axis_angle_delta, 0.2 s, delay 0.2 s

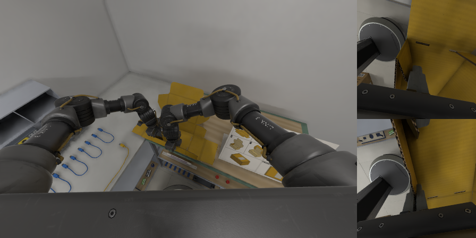R 405 16 62, -3 -6 -100, 91 -41 0, 3. L 486 110 62, -10 -23 -97, 91 -41 0, 0. Base. Head -1 54. Camera 122 -1 756, 58 -1 -81, -2 -100 0

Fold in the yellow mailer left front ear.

right position: 0.1 0.0 -0.1; rotation: 0.87 -0.24 0.43 0.2; gripper: 0.0
left position: 1.8 -0.1 0.1; gripper: 0.0
base: 0.0 0.0 0.0
